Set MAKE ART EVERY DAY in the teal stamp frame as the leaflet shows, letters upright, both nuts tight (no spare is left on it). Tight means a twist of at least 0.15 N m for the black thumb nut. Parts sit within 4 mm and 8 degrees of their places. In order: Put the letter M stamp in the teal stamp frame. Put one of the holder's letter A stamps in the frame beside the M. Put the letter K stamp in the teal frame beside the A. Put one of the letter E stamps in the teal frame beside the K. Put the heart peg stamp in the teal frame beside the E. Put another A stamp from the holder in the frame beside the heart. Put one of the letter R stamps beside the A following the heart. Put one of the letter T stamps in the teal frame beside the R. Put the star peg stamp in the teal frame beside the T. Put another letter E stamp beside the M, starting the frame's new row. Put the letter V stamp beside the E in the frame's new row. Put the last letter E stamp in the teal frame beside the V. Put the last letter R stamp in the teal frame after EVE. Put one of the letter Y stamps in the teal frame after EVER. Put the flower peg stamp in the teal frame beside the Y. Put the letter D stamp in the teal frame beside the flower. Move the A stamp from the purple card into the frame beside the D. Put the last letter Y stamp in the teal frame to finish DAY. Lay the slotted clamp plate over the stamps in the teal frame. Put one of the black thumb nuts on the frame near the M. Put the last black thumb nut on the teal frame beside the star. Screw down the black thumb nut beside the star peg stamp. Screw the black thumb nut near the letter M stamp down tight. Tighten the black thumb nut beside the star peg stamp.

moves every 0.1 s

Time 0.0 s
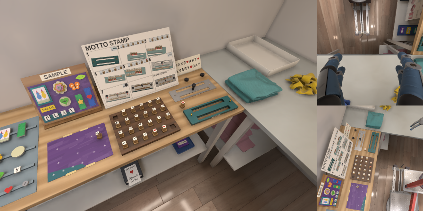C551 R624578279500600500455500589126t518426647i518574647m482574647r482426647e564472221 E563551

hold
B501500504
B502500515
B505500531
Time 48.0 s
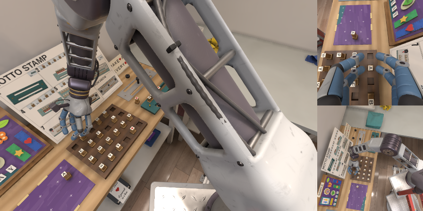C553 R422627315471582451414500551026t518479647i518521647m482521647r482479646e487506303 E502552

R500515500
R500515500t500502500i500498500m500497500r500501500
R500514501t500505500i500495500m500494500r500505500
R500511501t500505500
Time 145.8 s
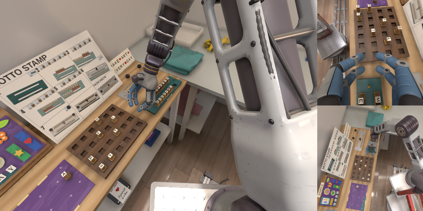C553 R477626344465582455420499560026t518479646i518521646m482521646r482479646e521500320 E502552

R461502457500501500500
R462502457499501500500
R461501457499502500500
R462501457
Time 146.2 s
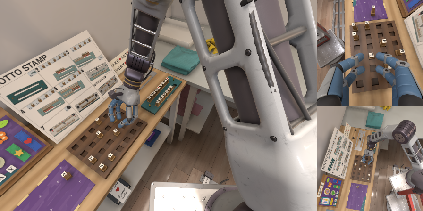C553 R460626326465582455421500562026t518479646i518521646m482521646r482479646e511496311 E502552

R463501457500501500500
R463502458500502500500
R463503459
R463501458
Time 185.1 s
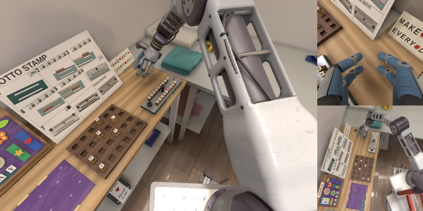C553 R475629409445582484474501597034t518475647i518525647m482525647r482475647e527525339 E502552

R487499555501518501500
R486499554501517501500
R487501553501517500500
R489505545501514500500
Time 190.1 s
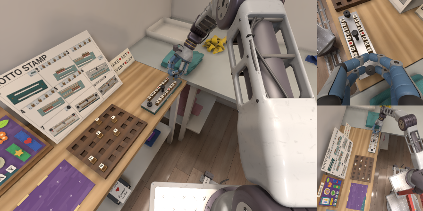C553 R518631405453582468444500583000t518493643i518504642m482517646r482483646e549530344 E502552

hold
Ri500491495
R499500497m500477490
R499501495t500506497r500522491
R499500496i500492496
R500500498m500478490r500521491
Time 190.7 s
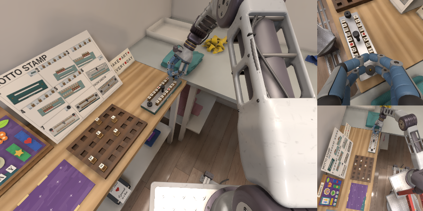C553 R518631403453582468444500583000t518493643i518504642m482517646r482483646e548529343 E502552

hold
Rt500505497m500478491
hold
R500502501
R500504501t500507497i500491495m500477490r500522490
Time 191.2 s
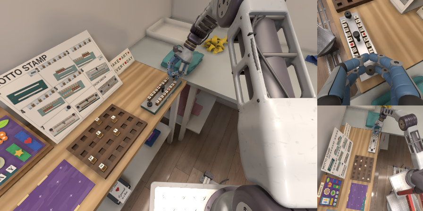C553 R518632403453582468444500583000t518493643i518504642m482518646r482483646e548529344 E502552

R500505500i500490495m500476489r500524490
R500504499t500508496i500489494m500475488r500524489
R500505499m500475489
R500505499t500507497i500490495m500476489r500523490
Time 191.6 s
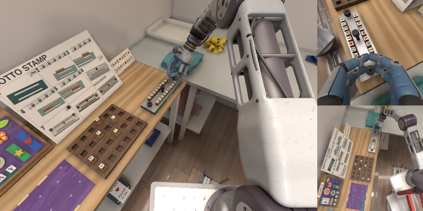C553 R518633403453582468444500583000t518493643i518504642m482517646r482483646e548530344 E502552

R500505500
R500505500
R501504499
Ri500491496m500477490
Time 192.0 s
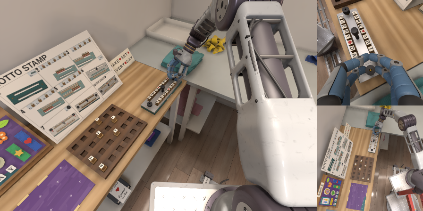C553 R518635403453582468444500583000t518493643i518504642m482518646r482483646e548531344 E502552

Rt500506497r500521491
R500500499i500492496
Rm500477490
hold
Rt500505498i500492496m500478491r500520492
Rt500500499i500499499m500484494r500513495
Rt500490502i500511503m500497498r500501499
Rt500483503i500519504m500505500r500492501
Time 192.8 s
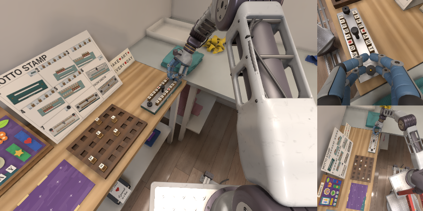C553 R518636403453582468444500583005t518488644i518509643m482520646r482483646e549531344 E502552

Ri500519504m500506500r500491501
Rm500506500r500490501
R500500500r500496501
Rm500501500r500499500
R500499500t500501500i500499500m500499500r500502500
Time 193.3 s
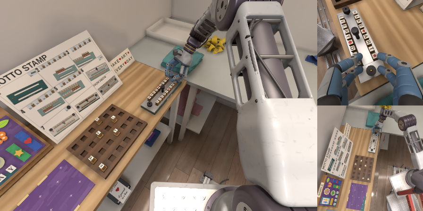C553 R518636403453582468444500583033t518476646i518524646m482526646r482474647e548531344 E502552

R500494500500499500500t500505500i500495500m500496500r500506499
R500489501500496499500m500496500r500506500
R500490502502488498500t500504500i500496500m500496500r500505500
R499496502503479496500t500504500i500495500m500496500r500505500
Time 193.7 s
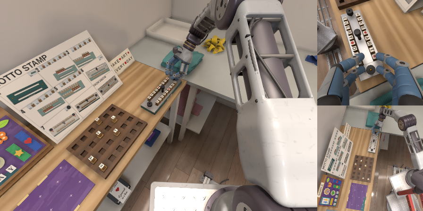C553 R518632403456583465438500578024t518480646i518520646m482522646r482480647e547531344 E502552

R498499501506468495500t500504500m500496500r500505500
R497500501508459494500t500504500i500496500m500496500r500505500
R498499501510455495500t500504500i500495500m500496500r500505500
R498500502511453496500t500504500m500496500r500501499
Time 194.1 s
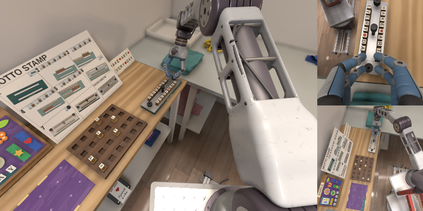C553 R519632403484589458406499535014t518485646i518515646m482518646r482481648e538534345 E502552

R499499501512452498500t500504500i500495500m500496500
R499500500512452499500t500504500i500495500m500496500
R500499499512453502500t500504500i500495500m500496500
R500499498511453504500t500504500i500495500m500496500
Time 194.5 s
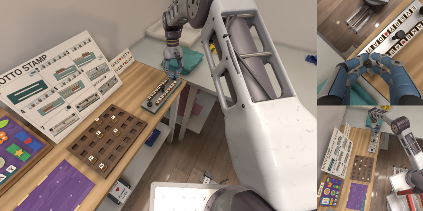C553 R519632404509596473405499467004t518490646i518510647m482513646r482483646e530526340 E502552

R501499498510452506500t500504500i500495500m500496500
R501499499509452507500t500504500i500495500m500496500r500499500
R503499499508453509500t500504500m500496500
R504499500506455510500t500503500m500496500
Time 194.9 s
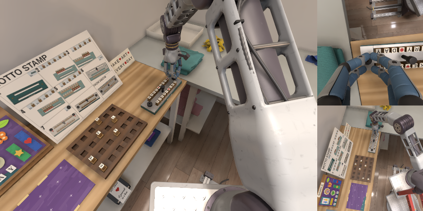C553 R520632404510599493448499415000t518493647i518507647m482509646r482483646e530514334 E502552

R504500500504461509500m500495500
R502501500503468507500t500505498i500492497m500496498r500505499
R501505500502480505500t500509496i500486494m500491496r500512497
R501508501501489503500t500513493i500481490m500486492r500517493
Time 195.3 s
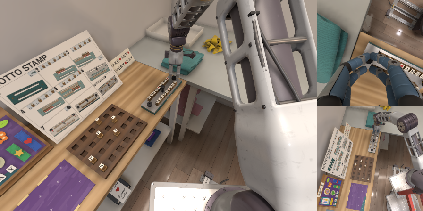C553 R521633404501600500491501400000t518494647i518506647m482503645r482487645e533511332 E502552

Rt500513493i500481490r500514494
R500502500
Rm500490495
hold
hold
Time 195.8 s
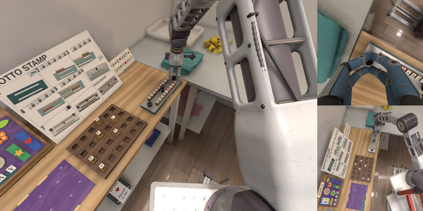C553 R521635404500600501495501400000t518495647i518506647m482501644r482490644e534511333 E502552

R500504502
R500507503500504500500
R500507503499525500500
R499504502500548500500
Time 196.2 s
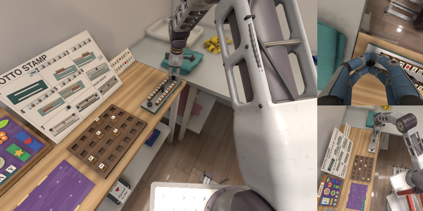C553 R521637405500600500472500404000t519495647i518505647m482501644r482490644e534513334 E502552

R499502501500560500500
R499501500500562500500
R499501500500563500500t500513494
R499501500500563500500
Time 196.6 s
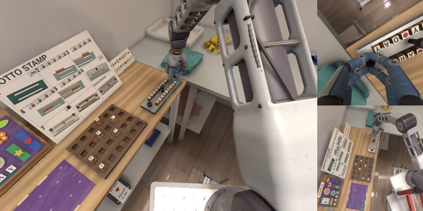C553 R521637405500600500408500461000t519495647i518505647m482501644r482490644e533514334 E502552

R499501501500563500500
R500501501500563500500
R500501501500562500500
R500500501500562500500
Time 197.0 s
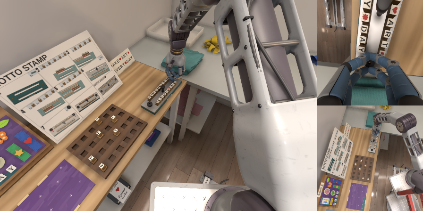C553 R521637405500600500412500548000t519496646i518503646m482501644r482490644e533514334 E502552

R500500500500563500500
R500500500500563500500
R500500500500562500500
R500500500500562500500
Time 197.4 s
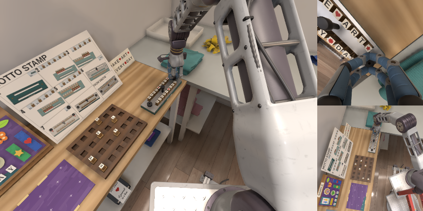C553 R521637406500600500483500599000t519495647i518503646m482501644r482490644e533514334 E502552

R500500500500562500500
R500500499500562500500
R500500499500563500500
R500500500500563500500
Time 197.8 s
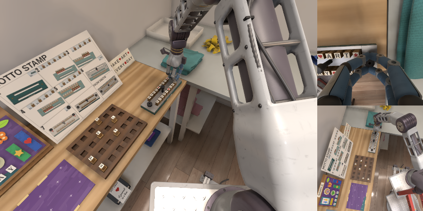C553 R521637406500600500567500575000t519494647i518505647m482501644r482490644e534514334 E502552

R499500500500562500500
R499501500500562500500
R499501500500562500500
R499501500500563500500
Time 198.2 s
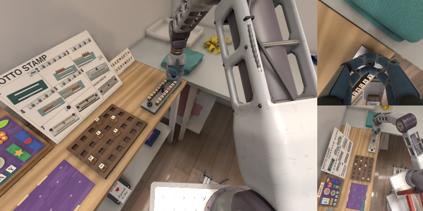C553 R521637405499600500600500495000t519496647i518503646m482501644r482490644e534514334 E502552

R499500501500563499500
R499500501500562499500
R499500501501562500500r500510496
R499500501501558500500
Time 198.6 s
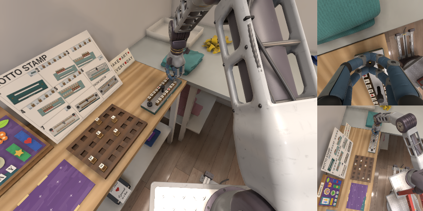C553 R521637405500600500558500419000t519496646i518504646m482502644r482490644e534514334 E502552

R499500501500538500500
R499500501500515500500
R500500501
hold
